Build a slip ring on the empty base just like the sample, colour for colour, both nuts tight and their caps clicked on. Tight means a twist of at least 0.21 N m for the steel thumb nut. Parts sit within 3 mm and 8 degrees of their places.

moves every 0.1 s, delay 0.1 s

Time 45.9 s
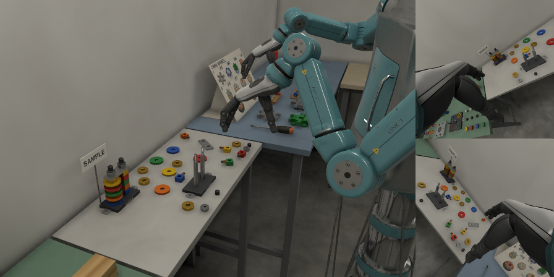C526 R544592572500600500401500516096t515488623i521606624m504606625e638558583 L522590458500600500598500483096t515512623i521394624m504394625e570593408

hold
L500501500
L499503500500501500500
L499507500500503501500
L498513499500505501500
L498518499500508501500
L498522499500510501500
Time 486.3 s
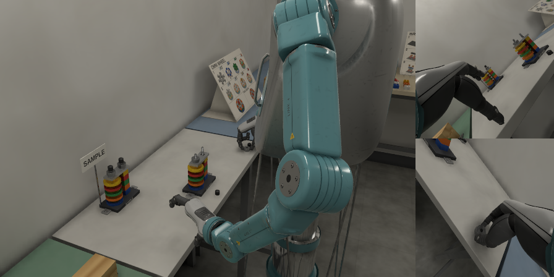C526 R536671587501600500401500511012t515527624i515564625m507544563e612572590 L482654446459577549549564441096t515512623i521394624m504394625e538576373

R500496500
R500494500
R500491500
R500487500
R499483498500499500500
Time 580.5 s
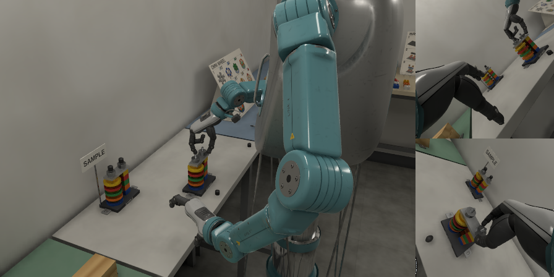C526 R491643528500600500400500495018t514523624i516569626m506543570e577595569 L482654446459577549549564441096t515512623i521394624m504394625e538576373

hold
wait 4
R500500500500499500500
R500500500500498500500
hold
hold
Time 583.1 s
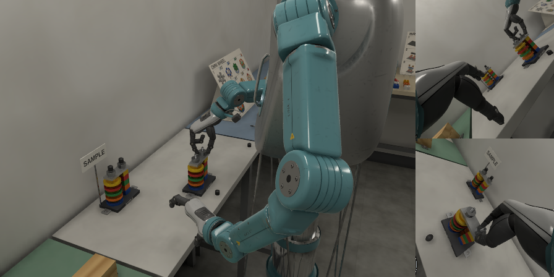C526 R491644528500600500400500493012t514527624i515563625m507544571e577594570 L482654446459577549549564441096t515512623i521394624m504394625e538576373

Rm500500497
Rm500500497
Rm500501498
hold
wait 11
R500500500500502500500
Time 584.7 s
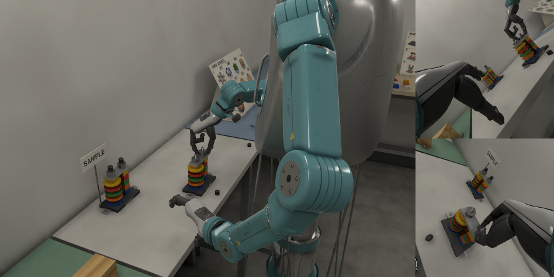C526 R491643528500600500400500493014t514526625i515564626m507545566e577594570 L482654446459577549549564441096t515512623i521394624m504394625e538576373

R500500500500506500500
R500500500500509500500
R500500500500510500500
R500500500500510500500
R500500500500510500500t503509498i501492497
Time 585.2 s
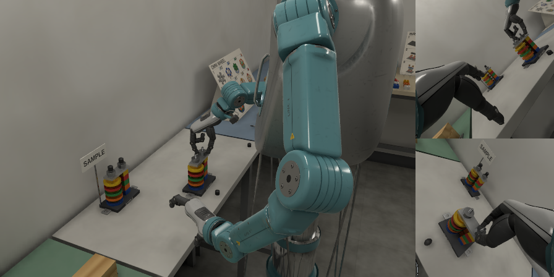C526 R491643528500600499400500505014t513526625i516564626m507545566e578596566 L482654446459577549549564441096t515512623i521394624m504394625e538576373

R500500500500510500500t504510498i501490497m500500499
R500500499500510500500t504511497i501490497m500500498
R500500499500510500500t504512497i501489497
R500500499500510500500t505513497i502488497m500500498
R500500499500510500500
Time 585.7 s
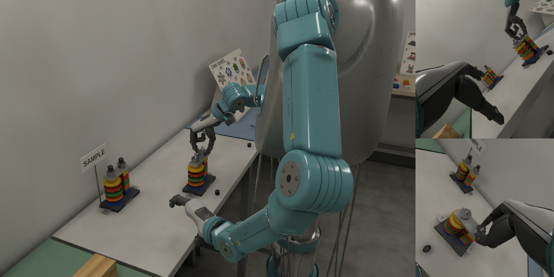C526 R491644529500600499403500523013t513526624i515563625m507545564e580598559 L482654446459577549549564441096t515512623i521394624m504394625e538576373

R500500499500510500500
R500500499500510500500
R500500499500510500500
R501500500500510500500
R501500500500508500500
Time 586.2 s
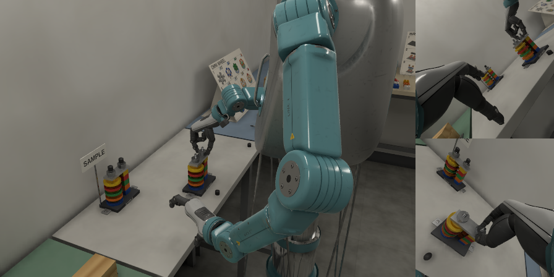C526 R491643529500600499408500540012t513527624i516563626m507545563e580599552 L482654446459577549549564441096t515512623i521394624m504394625e538576373

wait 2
R500500500t503509498i500491497
Rt501503499i500497499
Rt500499500i500501500
Rt500499500
Rt500498500i500502500
Rt500498500i500502500
Rt500496500i500504500
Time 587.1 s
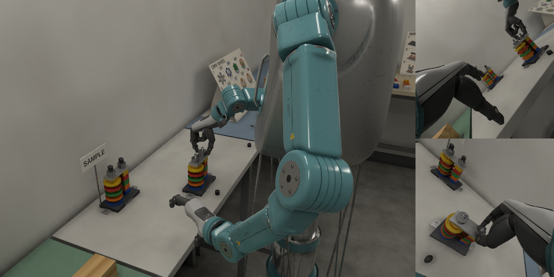C526 R491643529500600499411500545015t513525624i516565626m507545563e580599550 L482654446459577549549564441096t515512623i521394624m504394625e538576373

Rt501498500i500504500m500499502
Rt502500500m500499506
Rt502502500m499499508
Rm499499507
Ri499500500m500500505
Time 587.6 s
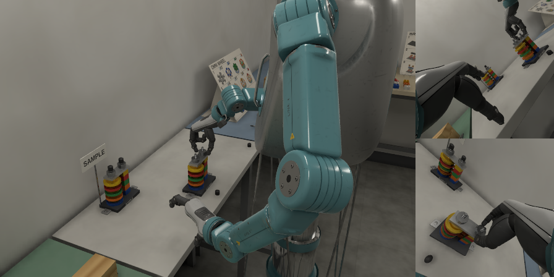C526 R491643529500600499411500545018t515524624i516570626m506543569e580599550 L482654446459577549549564441096t515512623i521394624m504394625e538576373

hold
hold
Rm500501502
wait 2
R500500500500493500500
R500500500500481500500
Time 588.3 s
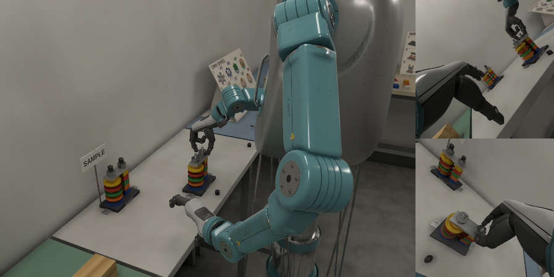C526 R491643529500600499411500545018t515524624i515570626m507544574e580599550 L482654446459577549549564441096t515512623i521394624m504394625e538576373

R500500500500472500500
R500500500499470500500
R499500500499471500500
R499499500500472500500
R500499500500472500500
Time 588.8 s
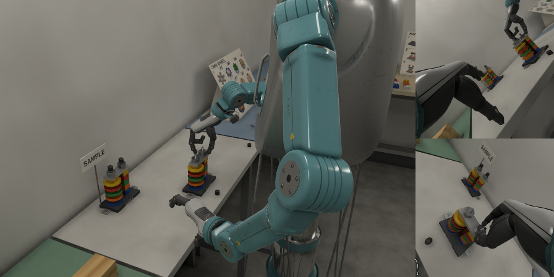C526 R491644528501600499400501497018t515524624i515570626m507544574e579596565 L482654446459577549549564441096t515512623i521394624m504394625e538576373

R500500500499473500500
R500500500499475500500
R500500500499476500500
R500500499499479500500
R499500500499488500500
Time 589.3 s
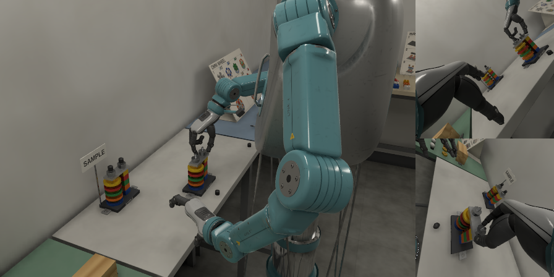C526 R492643528500600499412500453018t515524624i515570626m507544574e572589580 L482654446459577549549564441096t515512623i521394624m504394625e538576373

hold
hold
hold
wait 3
Rt500504500i500494500
Ri500493500
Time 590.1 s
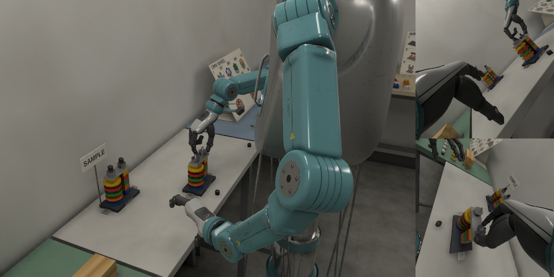C526 R491643528501600499415500447018t515524624i515570626m507544574e570587583 L482654446459577549549564441096t515512623i521394624m504394625e538576373

Rt500499500i501493500
Rt500499500i501493500
Rt500505499i501494498m500500499
Rt500510498i501491497m500500497
Rt501509498i501493497
Rt500506499i501494498m500500497
Rm500500497
Rm500500497
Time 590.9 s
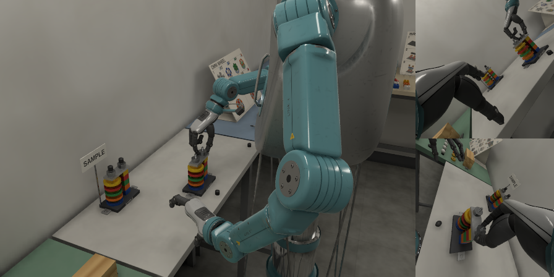C526 R491643528501600499415500447013t515526624i515563626m507544572e570587583 L482654446459577549549564441096t515512623i521394624m504394625e538576373

Rm500500497
hold
Rm500500497
hold
hold
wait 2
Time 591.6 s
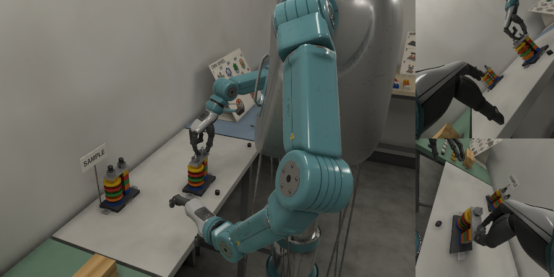C526 R491643528501600499415500447013t515526624i515563625m507544566e570587583 L482654446459577549549564441096t515512623i521394624m504394625e538576373

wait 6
R500500500500504500500
R500500500500513500500
R500500499500521500500
R501500499500524500500
R500500500501525500500t503507499
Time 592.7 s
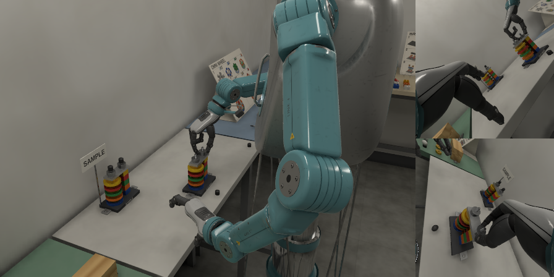C526 R491644528501600498406500466013t514526624i516563625m507544566e573590579 L482654446459577549549564441096t515512623i521394624m504394625e538576373

R500500501501526500500t503508498i501492498m500500499
R500500501500527500500t503510498i501491498m500500498
R500500500500528500500i501490497
R500500500501530500500t506512498i501489497m500501498
R501500499501531500500t507513497i501488496
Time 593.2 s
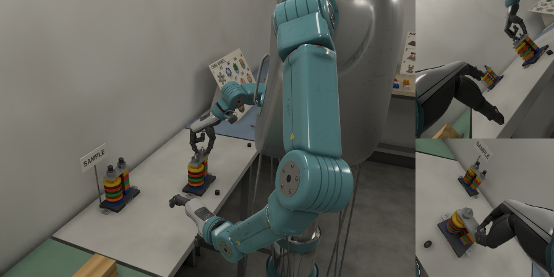C526 R491644529500600498401501514012t511526624i516562625m507544564e580597563 L482654446459577549549564441096t515512623i521394624m504394625e538576373

R500500497500528500500
R500500497500518500500t508512497
Rt510512498
hold
hold
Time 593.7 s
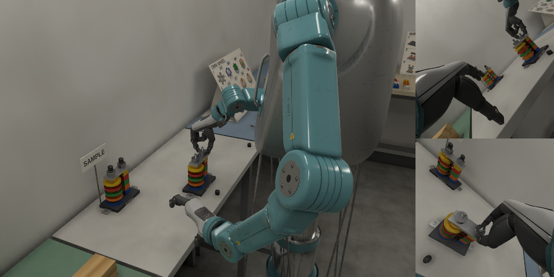C526 R491644529500600499411500545011t509527624i515562625m507545563e581599548 L482654446459577549549564441096t515512623i521394624m504394625e538576373

R500500499500500500500t511511497i501490497
Rt506505499i501495499
Rt499500500i500501500
Rt499499500
Rt500498500i500501500
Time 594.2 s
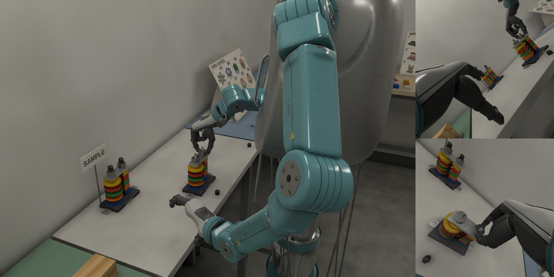C526 R491644529500600499411500546013t509527624i515563625m507545563e581599548 L482654446459577549549564441096t515512623i521394624m504394625e538576373

Rt501497500i500502500
Rt501497500i500503500
Rt500497500
Rt502499500i500503500m500499503
Rt504501500m500499506
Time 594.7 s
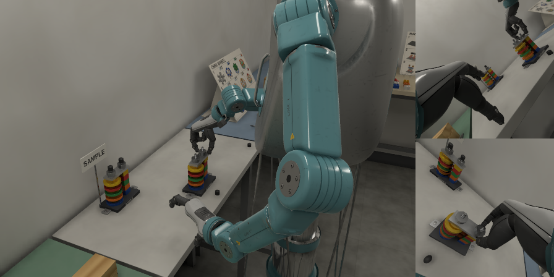C526 R491644529500600499411500545018t509523624i515567625m507545563e581599548 L482654446459577549549564441096t515512623i521394624m504394625e538576373

Ri500502500
Rt504501500m499500506
Rm499500502
Rm500500502
Rm500500502
hold
Rm500500502
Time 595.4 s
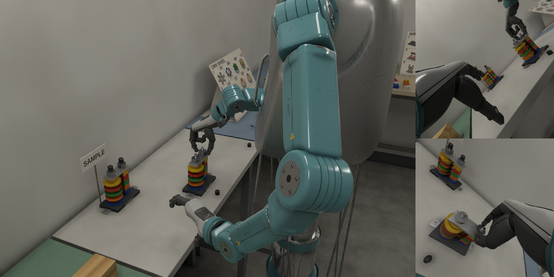C526 R491644529500600499411500545018t515524624i515569625m506544572e581599548 L482654446459577549549564441096t515512623i521394624m504394625e538576373

Rm500500502
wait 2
R500500500500497500500
R500500500500486500500
R501500500500475500500
R501500500500469500500
R501500499500470500500
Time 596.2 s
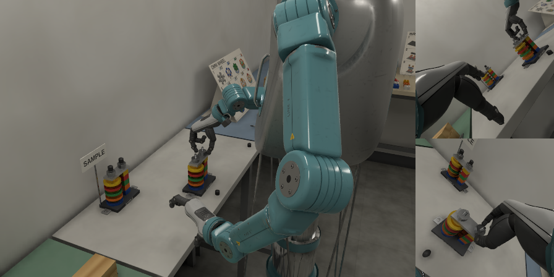C526 R492644529500600499404500528018t515524624i515569625m506544574e581599554 L482654446459577549549564441096t515512623i521394624m504394625e538576373

R501500499499471500500
R501499499499472500500
R501499500499473500500
R500500500499475500500
R500500500500476500500
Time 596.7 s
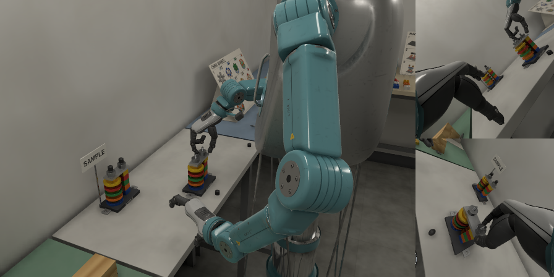C526 R492643529500600500402500481018t515524624i515569625m506544574e578593573 L482654446459577549549564441096t515512623i521394624m504394625e538576373

R500500500500476499500
R500500500499482499500
R500500500499492500500
hold
hold
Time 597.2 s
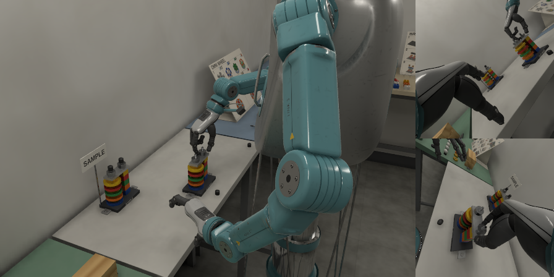C526 R492644529501600500416500445018t515524624i515569625m506544574e571587583 L482654446459577549549564441096t515512623i521394624m504394625e538576373

hold
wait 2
Rt500503500i499496500
Rt500504500i499500500
hold
Rt500503501
